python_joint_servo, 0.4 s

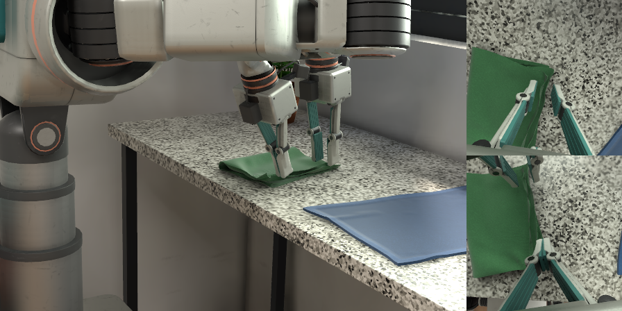R joints 97 43 -105 135 -145 91 -121, 457 -163 35, 37 7 -93, 20 -98 0, 0. L joints 85 -14 -85 57 108 -111 118, 584 -125 38, 14 3 -99, 22 -98 0, 28. Torso joints 275. Camera -355 -1319 443, 50 82 -26, 86 -51 3
right.servo_j([1.699, 0.744, -1.840, 2.363, -2.537, 1.594, -2.113])
right.gripper.move(0.000)
left.servo_j([1.490, -0.241, -1.478, 0.987, 1.888, -1.935, 2.063])
left.gripper.move(0.028)
torso.move(0.275)

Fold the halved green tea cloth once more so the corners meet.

right.servo_j([1.670, 0.750, -1.864, 2.354, -2.572, 1.567, -2.111])
left.servo_j([1.470, -0.245, -1.484, 0.977, 1.872, -1.918, 2.060])
